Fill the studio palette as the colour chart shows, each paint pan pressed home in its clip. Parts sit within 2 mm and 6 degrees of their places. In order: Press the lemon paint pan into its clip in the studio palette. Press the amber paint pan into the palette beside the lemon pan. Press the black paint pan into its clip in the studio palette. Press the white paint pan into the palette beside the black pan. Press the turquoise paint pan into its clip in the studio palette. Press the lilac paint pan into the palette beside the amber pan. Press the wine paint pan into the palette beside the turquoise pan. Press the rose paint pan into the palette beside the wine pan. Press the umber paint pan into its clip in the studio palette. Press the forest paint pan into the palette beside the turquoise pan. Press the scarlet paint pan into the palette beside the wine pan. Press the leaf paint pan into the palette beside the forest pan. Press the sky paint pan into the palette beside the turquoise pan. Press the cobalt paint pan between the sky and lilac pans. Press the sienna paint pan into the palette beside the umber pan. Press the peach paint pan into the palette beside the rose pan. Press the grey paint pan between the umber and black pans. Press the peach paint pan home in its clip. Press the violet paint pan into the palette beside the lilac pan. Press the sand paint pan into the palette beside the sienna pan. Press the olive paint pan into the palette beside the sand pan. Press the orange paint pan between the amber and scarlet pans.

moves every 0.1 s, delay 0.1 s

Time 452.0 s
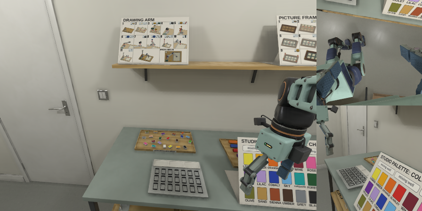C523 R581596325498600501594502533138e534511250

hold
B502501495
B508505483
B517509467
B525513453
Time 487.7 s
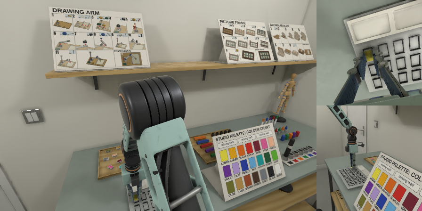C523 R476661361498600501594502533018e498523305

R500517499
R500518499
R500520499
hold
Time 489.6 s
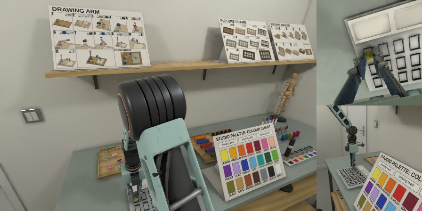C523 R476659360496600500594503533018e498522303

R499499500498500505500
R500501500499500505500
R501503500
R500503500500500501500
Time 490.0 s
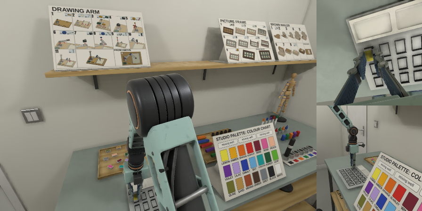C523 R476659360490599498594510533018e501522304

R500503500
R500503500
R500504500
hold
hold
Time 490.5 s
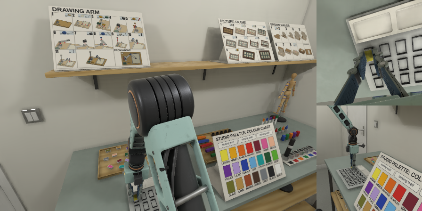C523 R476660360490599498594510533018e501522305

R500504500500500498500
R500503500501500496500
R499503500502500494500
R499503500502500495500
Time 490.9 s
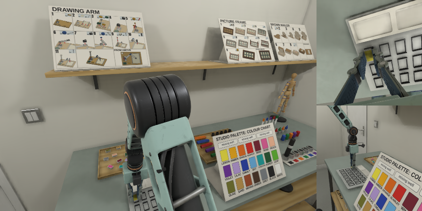C523 R476660360493600499594506533018e500522305

R499503500501500497500
hold
R500504500
hold
R500503500
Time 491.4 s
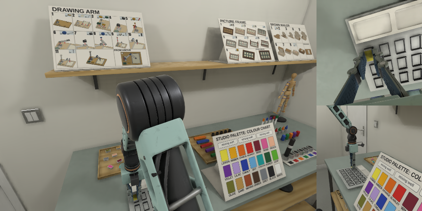C523 R476660360497600501594503533018e497523303

R500501499
R500498499
R501492500
R501487500
R501485501
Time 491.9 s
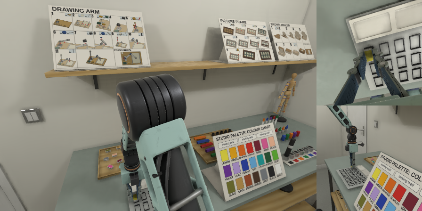C523 R476658360497600501594502533018e498522302

R501485501
R502488501
R502493501
R501501500
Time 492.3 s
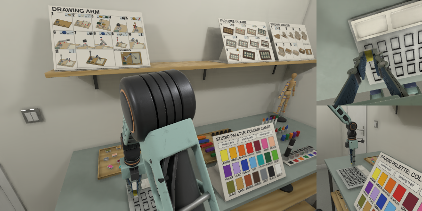C523 R476652360497600501594502533018e500520299

R500507499
R500511499
R500512501
R500511501
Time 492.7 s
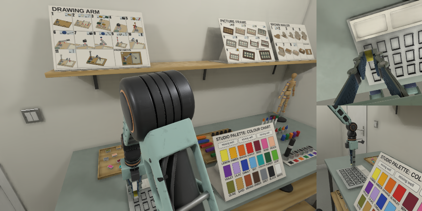C523 R477654360497600501594502533018e500520300

R500509501
R500506500
hold
hold
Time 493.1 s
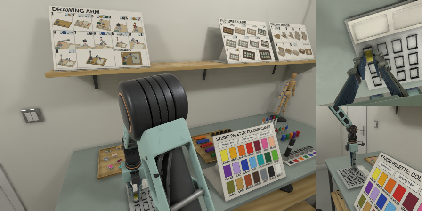C523 R477658360497600501594502533018e498522302

hold
R499501499
R499502498
R500503499
hold
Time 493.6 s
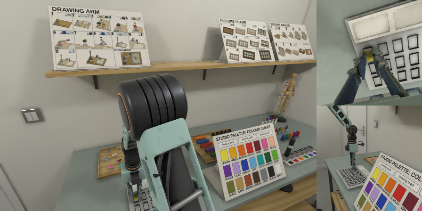C523 R476658360497600501594502533018e498522302

R500502500
R499502500
R499502500
R500503500
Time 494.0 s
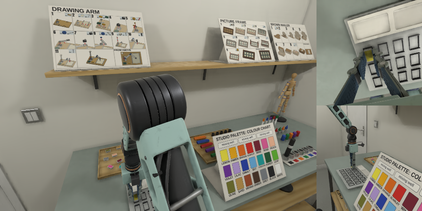C523 R476659360497600501594502533018e498522303

R500503500
R500503500
R500504500
R500505500
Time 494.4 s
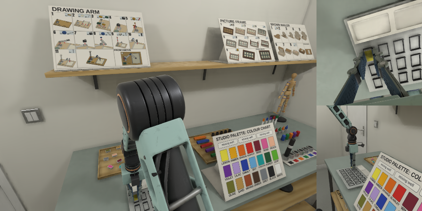C523 R476660360497600501594502533018e497523304

R500507500
R500508499
hold
hold
R500506499
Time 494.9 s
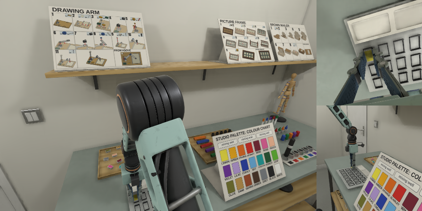C523 R476660360497600501594502533018e497523304

R500504499
R500503499
R500501499
R500500499
hold
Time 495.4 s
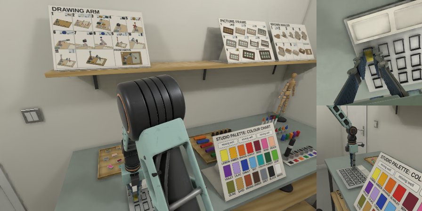C523 R476660360497600501594502533018e497523303

hold
R500500500
hold
R500499500
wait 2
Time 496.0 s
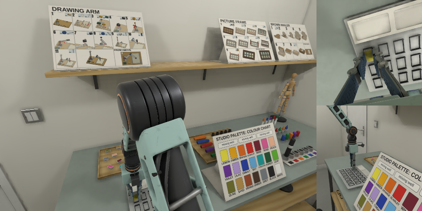C523 R476660360497600501594502533018e498523303

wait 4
R500500500500500500514
R500500500500500500507
hold
hold
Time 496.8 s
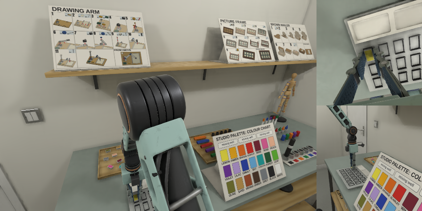C523 R476660360497600501594502533025e498522303

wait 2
R500498500
R500496501
R500494501
R501495500
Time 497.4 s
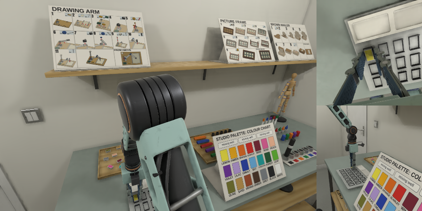C523 R476659360497600501594502533025e498522303

R501497500
R500499500
hold
R500500500500500500475
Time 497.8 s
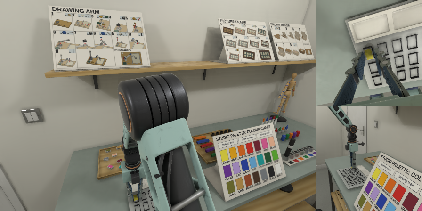C523 R476657360497600501594502533025e499522302

hold
hold
hold
hold
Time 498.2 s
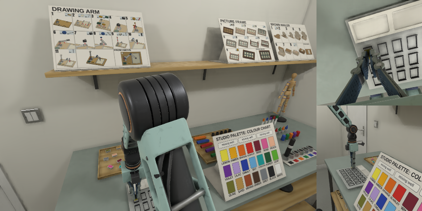C523 R477657360497600501594502533000e499522302

hold
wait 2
R500502500
R499503500
R499503500
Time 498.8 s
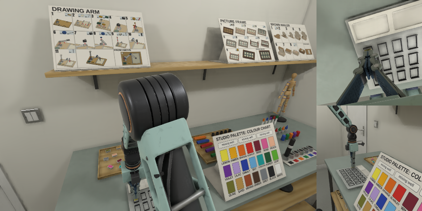C523 R477658360497600501594502533000e498522302

R500503500
R500503499
R500504499
R500506499
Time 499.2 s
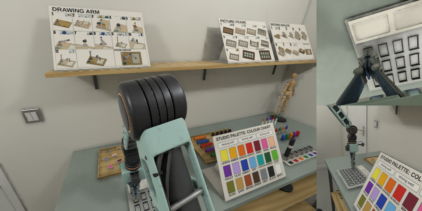C523 R476659360497600501594502533000e498522303

R500507500
R500509500
hold
R500510499
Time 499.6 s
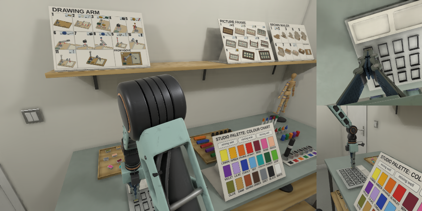C523 R476659361497600501594502533000e498522304

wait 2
R500506500
R500502500
R500500500
R500497500500500500519
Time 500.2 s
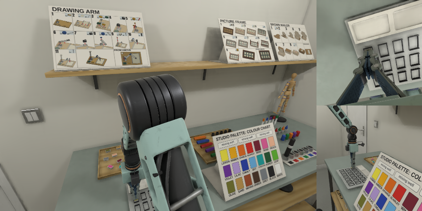C523 R476659360497600501594502533000e498522303

hold
hold
hold
hold
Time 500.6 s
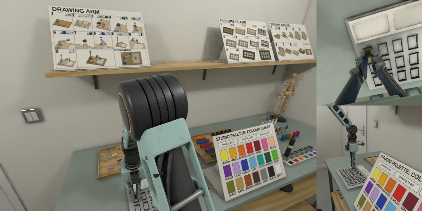C523 R476658360497600501594502533017e498522302

hold
hold
R500503500
R500505500
R500505500
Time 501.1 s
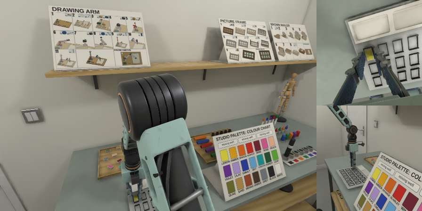C523 R476659360497600501594502533025e498522303

R500504500
hold
hold
hold
R500500500500500500488
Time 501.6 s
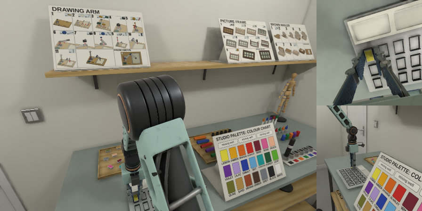C523 R476660360497600501594502533025e498523304

hold
hold
hold
hold
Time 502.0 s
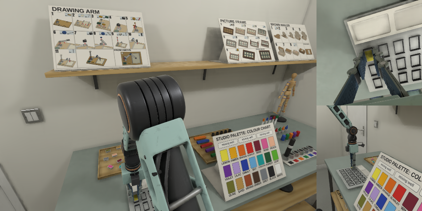C523 R476660360497600501594502533018e498523304

hold
R500500500500500500490
R500499500
hold
R500498500
hold
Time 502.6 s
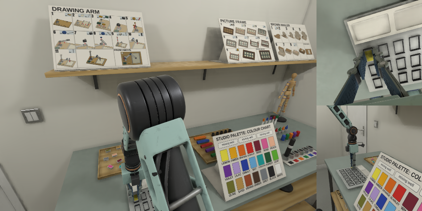C523 R476660360497600501594502533018e498523303

hold
hold
R500498500
R500496500
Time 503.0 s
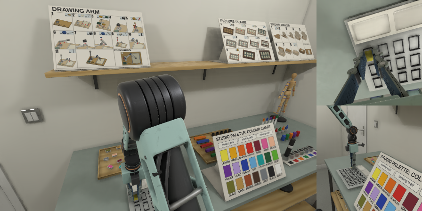C523 R476659360497600501594502533018e498522303

R500493500
R500491500
R500490500
R500492500
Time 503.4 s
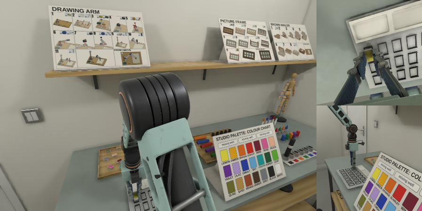C523 R476656360497600501594502533018e499521302

R500498499
R500504500
R500508500
R500508500
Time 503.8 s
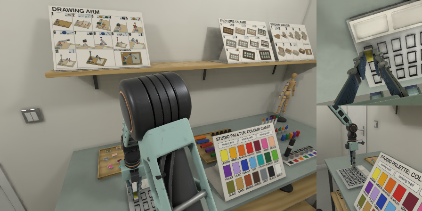C523 R476656360497600501594502533018e499521301

R500506500
R500504501
R500503500
R499502500
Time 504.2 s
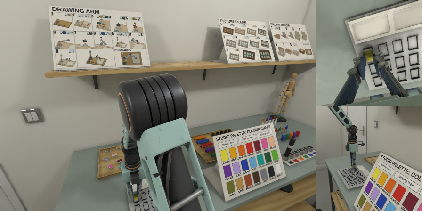C523 R476658360497600501594502533018e498522303

R500502500
R500502500
R500502500
R500502500
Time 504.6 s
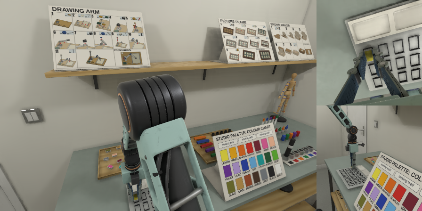C523 R476659360497600501594502533018e498522303

R500502500
R500503500
R499503500
R499504500
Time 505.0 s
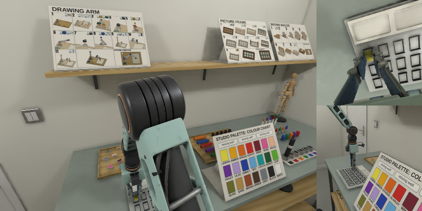C523 R476660360497600501594502533018e498523304

R499505500
R499506500
R499507500
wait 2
R499505500
R499504500
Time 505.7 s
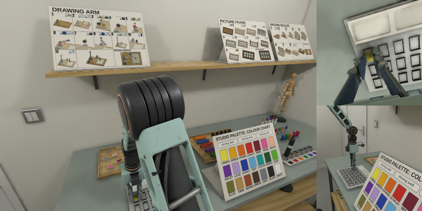C523 R476660361497600501594502533018e497523304

R499502500
R499501500
hold
R500500500
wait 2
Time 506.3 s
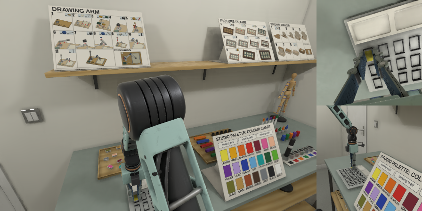C523 R476660360498600500594502533018e498523304

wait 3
R499499501
hold
hold
R500499501500500500515
R500499501500500500506
hold
hold
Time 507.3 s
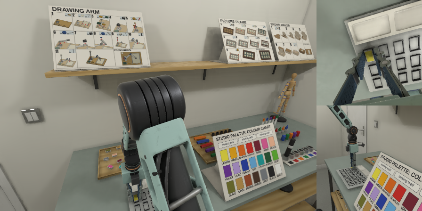C523 R476660360497600501594502533024e498523304

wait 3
R500494500
R500488501500501500500
R501483505500506500500
R502482510500511500504
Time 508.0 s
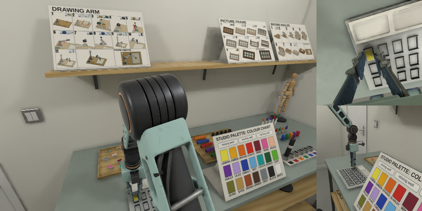C523 R476657361497600500594502533024e499522302

R504484516500514500500
R505487520500516500504
R506490523500517500500
R505493524500517500500
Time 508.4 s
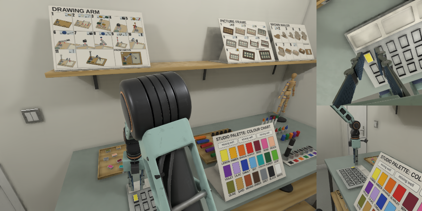C523 R478650367498600501599502513029e499521302

R505495526500517500500
R505497526500517499500
R506497526500518499500
R506498526500517500500
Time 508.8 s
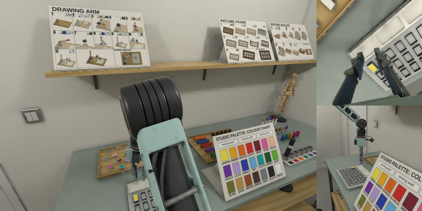C523 R481647377498600501599502487029e497525307

R507498526501517500500
R506498525501517500500
R505499526501517500500
R506500527500517500500
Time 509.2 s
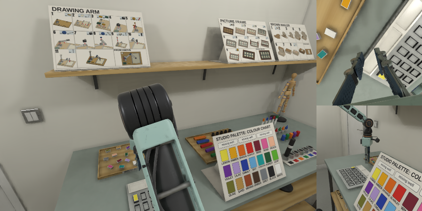C523 R484646388499600502592501461029e495530313

R506501527500517500500
R505502526501517500500
R505502525501517500500
R506502525500517500500
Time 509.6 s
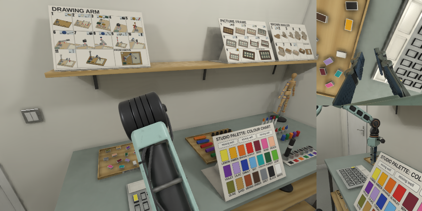C523 R486647399500600502579501438029e493536321

R506503525501517500500
R506505525501517500500
R506507524501517500500
R506510524500517500500
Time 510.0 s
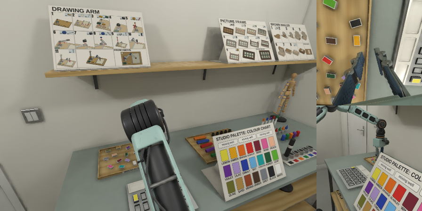C523 R488648410500600502560501420029e492545329

R504515520500514500500
R504519515501511500500
R501518508
R500515503501502500500
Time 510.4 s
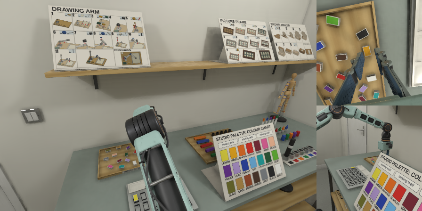C523 R490654418501600501541501409029e492555336

R499511501
R500508500
R500506500
R500505501
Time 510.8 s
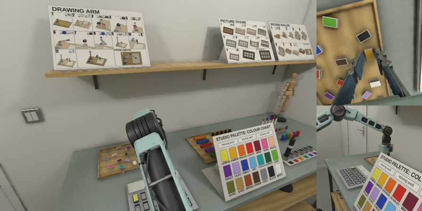C523 R490659419501600502539501408029e492557337

hold
R500501500
hold
hold
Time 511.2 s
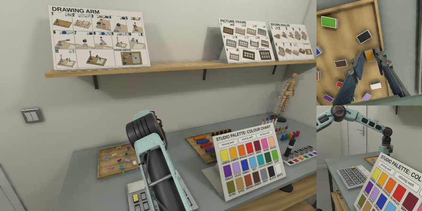C523 R490661419501600502540501408029e492558338

R500500500500500500483
hold
hold
hold
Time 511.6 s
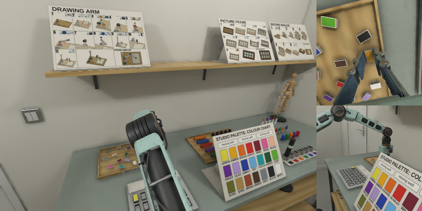C523 R490661419501600502540501408019e492558338

hold
hold
R500500500500500500490
hold
hold
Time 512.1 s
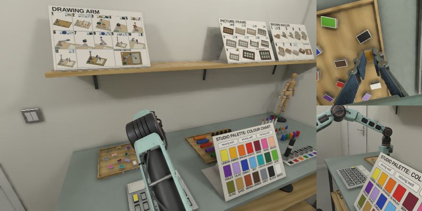C523 R490661419501600502540501408018e492558338

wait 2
R500494499
R500488498500499500500
R500483496500494500500
R499482492500489500500e498486491
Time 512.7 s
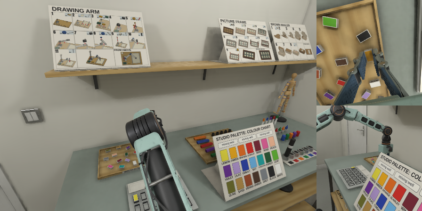C523 R490658419501600502540502408018e492556337

R498483486500486500500
R498486480499484500500
R498489478499483500500
R498491477499482500500
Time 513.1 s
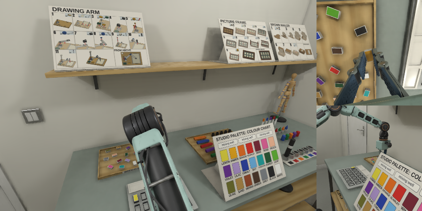C523 R490651413500600502558502418018e492548331

R498493476499482499500
R497494476500483499500
R498495476500484500500
R499496475499483500500
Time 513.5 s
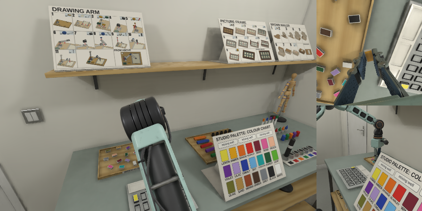C523 R489648403500600503577501437018e493539324

R499497475499483500500
R498497475499483500500
R498497476499483500500
R499499476500483500500
